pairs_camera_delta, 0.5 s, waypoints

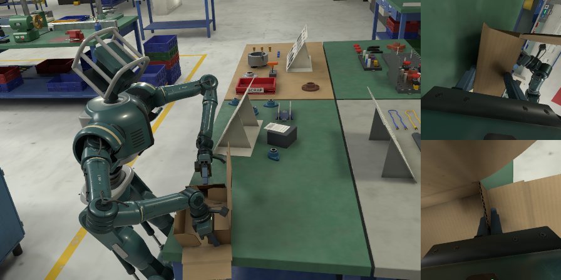R 20 359 1412, 37 81 46, -1 49 -87, 3. L -18 189 1638, 3 82 -57, -7 -56 -82, 61. Base. Camera 986, -8 -88 -46

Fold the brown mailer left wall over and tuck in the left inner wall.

R: position x=+0 y=-1 z=-1 rotation rx=-2.2 ry=-1.7 rz=+2.4 grip=-3 | L: position x=-1 y=+1 z=-7 rotation rx=+2.9 ry=+0.0 rz=+0.0 grip=-1 | base forward=+0 left=+0 turn_left=+0.0
